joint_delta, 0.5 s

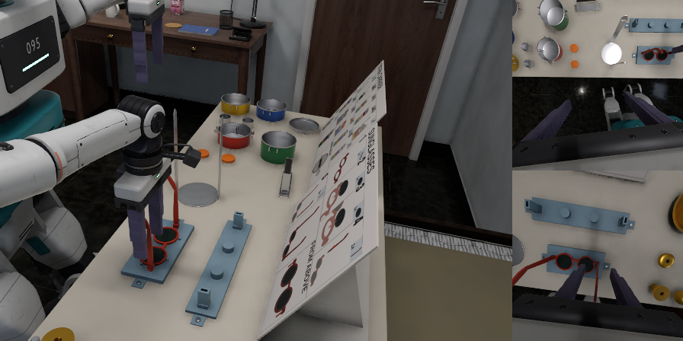R joints 91 45 -96 115 -91 85 -101, 403 -172 90, 0 0 -100, -15 -99 0, 60. L joints 112 55 -76 125 120 -108 77, 309 211 292, 0 0 -100, 0 -100 0, 128. Torso joints 330. Camera 611 -797 659, -2 85 -53, 99 7 8

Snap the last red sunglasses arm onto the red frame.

R523500520501530526500500
